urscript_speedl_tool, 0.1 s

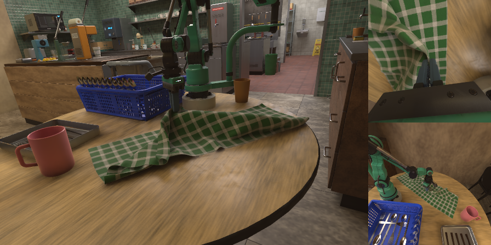R -43 192 633, 0 100 0, -47 0 88, 2. Camera 278, -3 36 93, 100 8 0

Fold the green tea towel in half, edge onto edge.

speedl(in_tool([-0.012, 0.075, 0.113, -0.01, 0.00, 0.12]), a=5)
rq_move(252)
